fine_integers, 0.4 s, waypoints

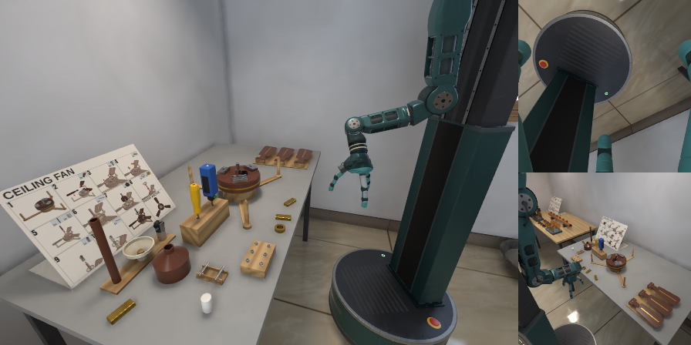R 259 17 798, 0 0 -100, 0 -100 0, 148, tips 0 -84 153, 73 42 153, -73 42 153. Base. Camera 662 783 1249, -5 -91 -41, -100 7 -3
25899,1651,79801,31413,4,45,14780,0,-8415,15254,7273,4199,15259,-7272,4198,15259,0,0,0

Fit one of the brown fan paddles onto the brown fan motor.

25940,1651,79794,31412,15,43,14780,0,-8412,15255,7268,4196,15261,-7268,4196,15261,4430,-169,-834
